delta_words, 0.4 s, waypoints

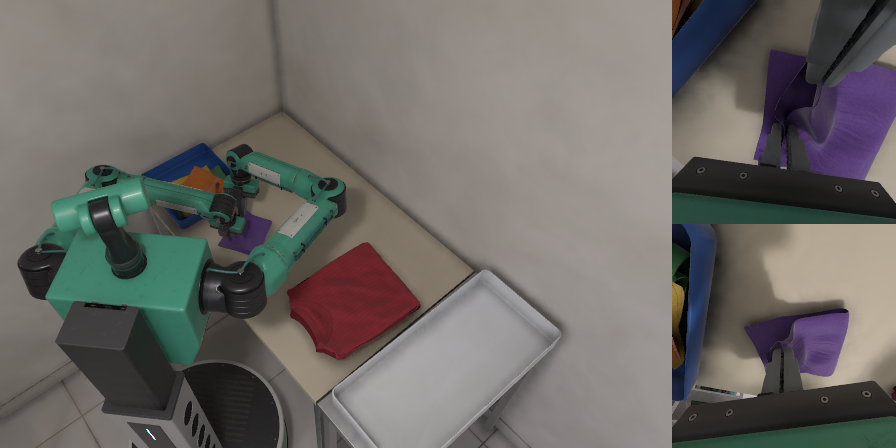R -325 1475 1208, -7 96 -28, 97 0 -25, 2. L -363 1525 1142, -5 97 23, 97 10 -24, 8. Base. Camera 1543, 0 79 61, 100 0 0

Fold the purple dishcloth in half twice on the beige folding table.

R right 0 tipaway 0 close 2 L right 6 down 1 near 3 tipaway 0 close 5 B500500500
